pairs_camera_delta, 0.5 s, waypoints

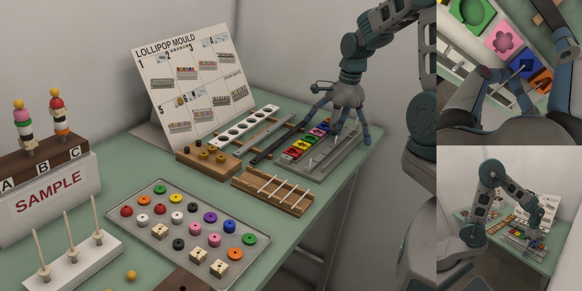R 360 -49 1170, -6 84 54, 62 -39 68, 1, tips 0 -10 157, 98 0 155, 0 11 158, -98 0 155. Base. Camera 1434, 4 -85 -52

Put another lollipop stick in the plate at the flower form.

rotation rx=+0.0 ry=-0.6 rz=+0.1 grip=+14 thumb thumb_x=+0 thumb_y=-7 thumb_z=+0 index index_x=+18 index_y=+0 index_z=-11 middle middle_x=+0 middle_y=+6 middle_z=+0 ring ring_x=-20 ring_y=+0 ring_z=-13 | base forward=+0 left=+0 turn_left=+0.0
